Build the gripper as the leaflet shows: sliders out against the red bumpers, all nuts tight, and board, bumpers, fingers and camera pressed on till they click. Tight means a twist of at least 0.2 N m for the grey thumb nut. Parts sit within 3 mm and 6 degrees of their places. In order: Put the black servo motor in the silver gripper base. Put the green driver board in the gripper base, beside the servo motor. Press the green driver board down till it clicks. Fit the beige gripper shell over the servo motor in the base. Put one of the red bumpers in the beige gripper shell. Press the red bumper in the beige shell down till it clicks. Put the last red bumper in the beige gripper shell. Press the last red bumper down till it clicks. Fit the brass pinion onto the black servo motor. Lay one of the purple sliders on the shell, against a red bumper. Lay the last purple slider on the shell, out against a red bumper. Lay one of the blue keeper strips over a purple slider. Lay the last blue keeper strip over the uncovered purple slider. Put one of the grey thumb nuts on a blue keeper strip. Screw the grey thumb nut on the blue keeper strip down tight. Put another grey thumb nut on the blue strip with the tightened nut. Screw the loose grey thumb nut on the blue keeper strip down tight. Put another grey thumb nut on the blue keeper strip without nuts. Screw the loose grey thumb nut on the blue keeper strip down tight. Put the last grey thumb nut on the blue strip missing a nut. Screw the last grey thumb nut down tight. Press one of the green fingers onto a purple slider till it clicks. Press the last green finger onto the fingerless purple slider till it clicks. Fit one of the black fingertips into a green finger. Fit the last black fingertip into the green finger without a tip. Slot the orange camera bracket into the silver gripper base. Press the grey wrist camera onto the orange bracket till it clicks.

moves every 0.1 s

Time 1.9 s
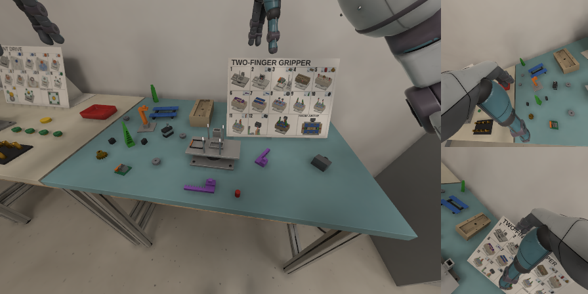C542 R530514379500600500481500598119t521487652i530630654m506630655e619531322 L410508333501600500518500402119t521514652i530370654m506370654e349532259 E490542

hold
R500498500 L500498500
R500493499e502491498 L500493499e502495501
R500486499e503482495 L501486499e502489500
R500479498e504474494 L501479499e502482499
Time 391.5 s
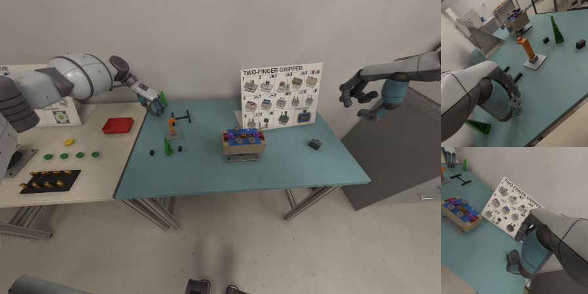C551 R595565338500600500473500596014t524534633i526582635m509554593e669531221 L408628417503600501401502512018t522463653i534425654m508426655e372548318 E511551

L500490500
hold
hold
hold
L511491495500498500500
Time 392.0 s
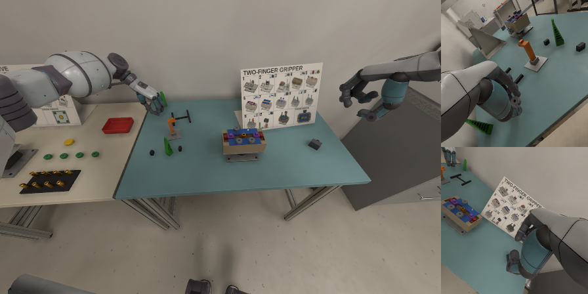C551 R595565338500600500473500596014t524534633i526582635m509554593e670531221 L408627417503600500401503512018t522463653i534425654m508426655e371548318 E511551

L523482490500495501500
L535476485500493501500t501489497i499506499e482483486
L542478481500493500500t501487497m500506498e483484486
L547480480500492499500t501486496i499507498m500507497e485485487
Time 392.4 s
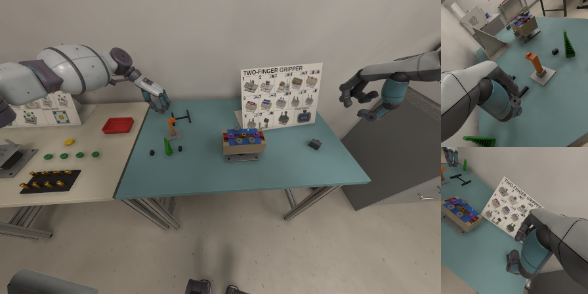C551 R595565338500600500473500596014t524534633i526582635m509554593e670531221 L421619412501600501400501504017t522463653i534425655m508426655e365542313 E511551

L548483479500492499500t501485496
L549483480500492499500
L549485479499492499500e495490495
L550485479499492499500e498488498
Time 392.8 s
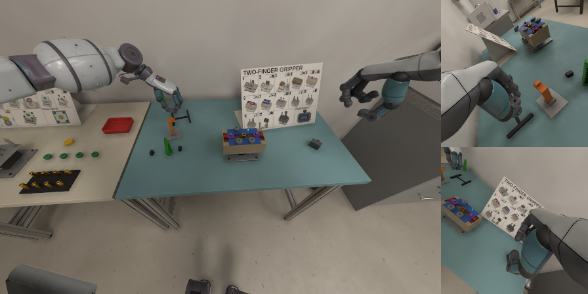C551 R595565337500600500473500596014t524534633i526582635m509554593e670531221 L440612404501600500400501493017t522463653i534425655m509426655e361537310 E511551

L550485480500492500500e501488501
L550487479500492500500e502488501
L550487479500492499500e504487503
L550488479500492499500
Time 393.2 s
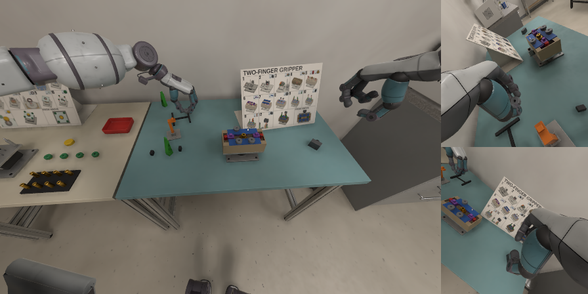C551 R595565338500600500473500596014t524534633i526582635m509554593e669531221 L461606396501600500402501481017t522463653i534425655m509426655e363532311 E511551

L549491479500492500500
L550489480500492499500e514485511
L550490479500492499500
L550490479500492499500
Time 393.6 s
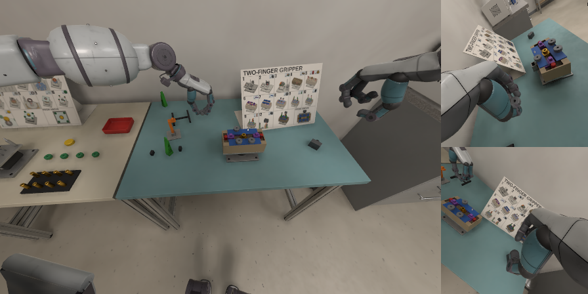C551 R595565338500600500473500596014t524534633i526582635m509554593e670531221 L481602388501600500405501470017t522463653i534425655m509426655e368527315 E511551

L550493479500492500500e521483515
L551493480500492500500e526479517
L551494479500492500500e528478517
L551495479500491500500e532480518
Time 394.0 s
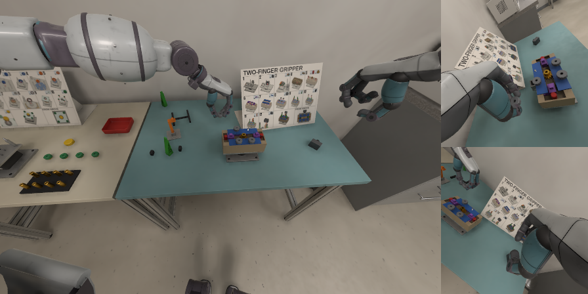C551 R595565338500600500473500596014t524534633i526582635m509554593e670531221 L502599379501600499409500459017t522463653i534425655m509426655e378518322 E511551

L550498479500491500500e534483519
L547500480500492500500e536486518
L543503482501493499500e533491516
L535508485501495499500e529497514
